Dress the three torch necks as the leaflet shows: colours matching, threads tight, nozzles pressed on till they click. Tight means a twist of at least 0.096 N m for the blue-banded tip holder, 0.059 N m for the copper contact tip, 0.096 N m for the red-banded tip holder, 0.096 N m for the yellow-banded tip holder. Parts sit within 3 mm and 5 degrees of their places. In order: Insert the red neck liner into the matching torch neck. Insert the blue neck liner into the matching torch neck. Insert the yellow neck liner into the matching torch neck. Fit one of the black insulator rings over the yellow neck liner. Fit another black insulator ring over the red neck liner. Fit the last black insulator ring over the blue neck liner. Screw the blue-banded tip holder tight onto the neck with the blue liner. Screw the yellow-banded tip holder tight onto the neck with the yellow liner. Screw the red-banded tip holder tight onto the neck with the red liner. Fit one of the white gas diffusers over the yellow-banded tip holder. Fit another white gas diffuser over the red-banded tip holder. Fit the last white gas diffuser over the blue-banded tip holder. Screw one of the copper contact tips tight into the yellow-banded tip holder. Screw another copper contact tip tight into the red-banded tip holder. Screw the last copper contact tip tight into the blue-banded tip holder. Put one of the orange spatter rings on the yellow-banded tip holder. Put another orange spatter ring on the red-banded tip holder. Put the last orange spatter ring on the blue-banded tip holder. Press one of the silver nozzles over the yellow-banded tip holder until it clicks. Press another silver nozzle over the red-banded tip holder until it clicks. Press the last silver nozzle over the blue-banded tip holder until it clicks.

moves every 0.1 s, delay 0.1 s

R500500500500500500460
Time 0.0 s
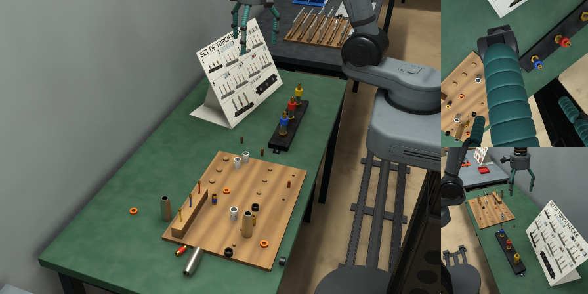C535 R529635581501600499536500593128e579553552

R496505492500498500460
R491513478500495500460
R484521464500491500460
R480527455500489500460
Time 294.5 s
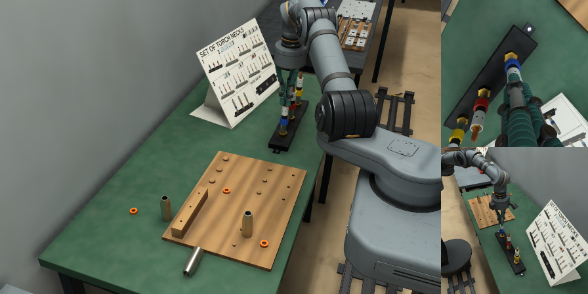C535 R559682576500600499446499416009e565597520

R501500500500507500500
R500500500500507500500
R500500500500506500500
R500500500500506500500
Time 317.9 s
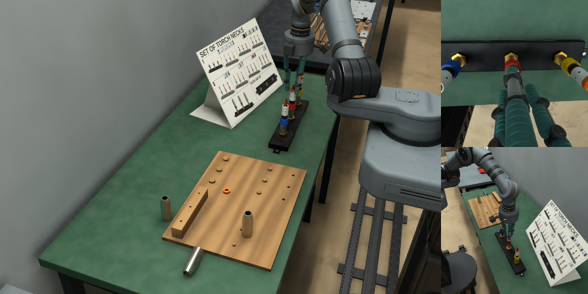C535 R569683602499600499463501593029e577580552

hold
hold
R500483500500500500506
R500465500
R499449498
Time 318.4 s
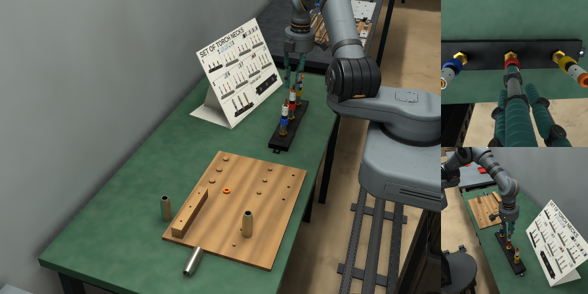C535 R569676602499600499463500593034e577576550

R496445492
R484465475
R473494456
R467514447
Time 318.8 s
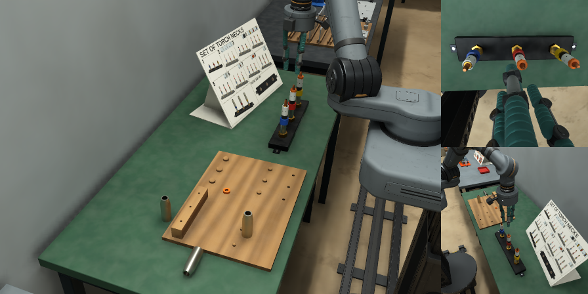C535 R563661592499600499463500593035e574566538

R467523446500500499500
R469527447
R470527448e481505469
R469527448
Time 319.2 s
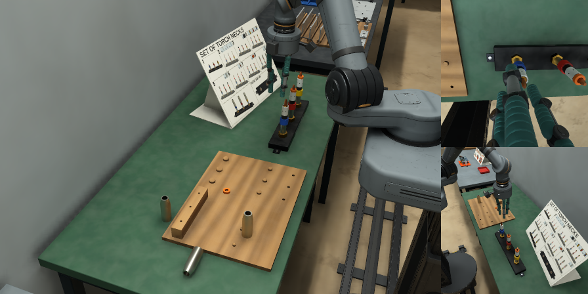C535 R549673569500600500463500593035e566565523

R468527447
R468526449
R468527449
R469527448
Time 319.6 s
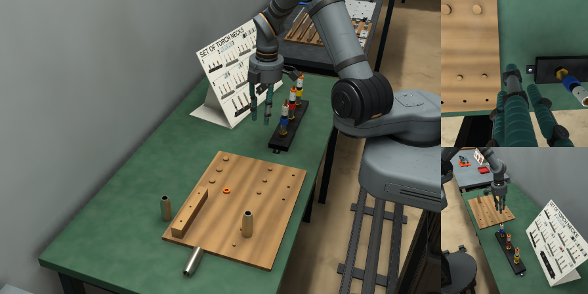C535 R535685545500600500463500593035e557568511

R468527447
R468527448
R469526449
R469527448
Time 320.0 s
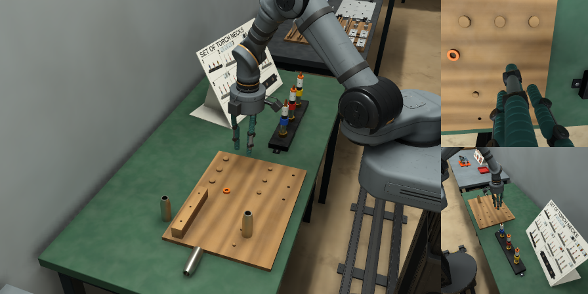C535 R521697522501600500463501593035e546574500

R470527451e476523471
R477526462
R485522474
R492513488
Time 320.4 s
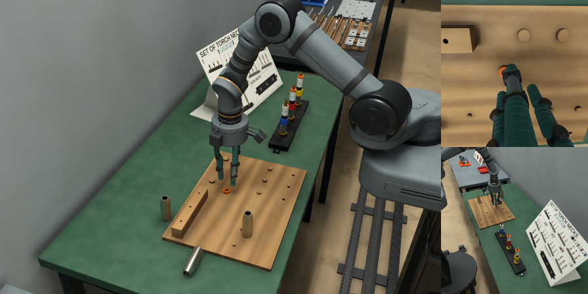C535 R511708505501600500463500593035e537584489

R497503498499500501500
R500499501
hold
hold
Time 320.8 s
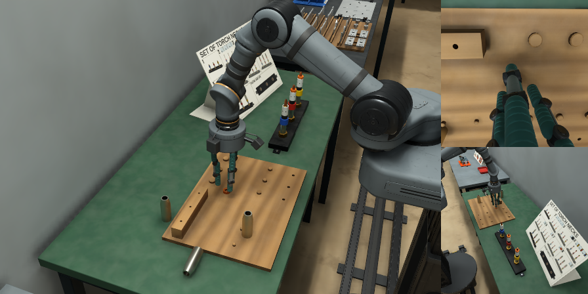C535 R511709504500600499463501593035e536584489

hold
R500508500
R500514500
R500515500
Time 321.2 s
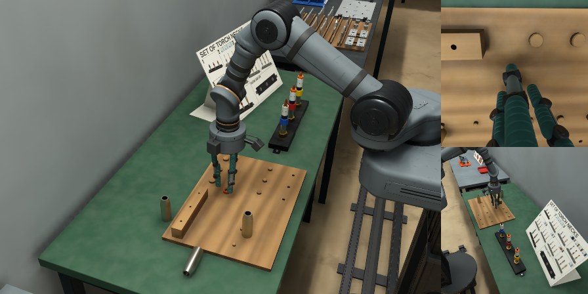C535 R511712504500600499463501593035e535587490

R500512500
R500507500
R500502500500500500465
hold
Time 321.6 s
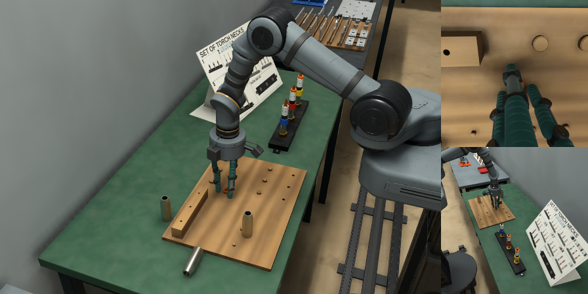C535 R511716504500600499463501593035e534589491

hold
hold
hold
hold
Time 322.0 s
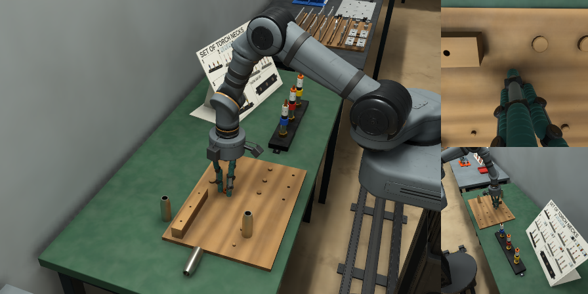C535 R511716504500600499463501593020e534589491

hold
hold
R503484504
R508469511
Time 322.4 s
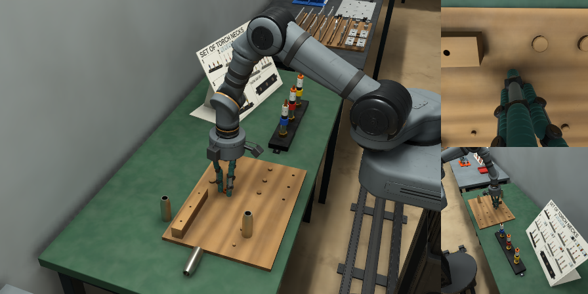C535 R511713505500600499463501593020e535587491

R519464527
R529467542
R534470550
R535471552500500499500e529481526
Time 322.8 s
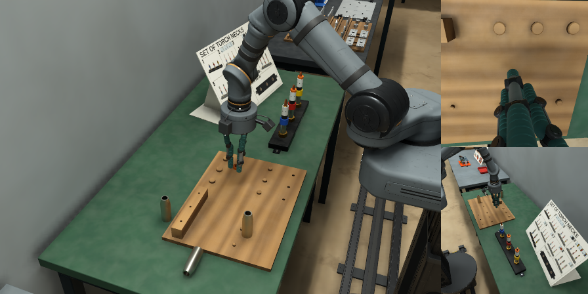C535 R522698521499600499463501593020e546575499

R535472551e528484524
R536471550e526484525
R536471551e525486524
R535472552
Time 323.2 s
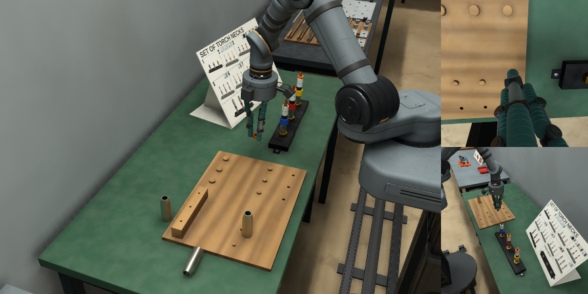C535 R537685543499600499462501593020e558568510

R535472552
R535473551
R534475550
R533481548
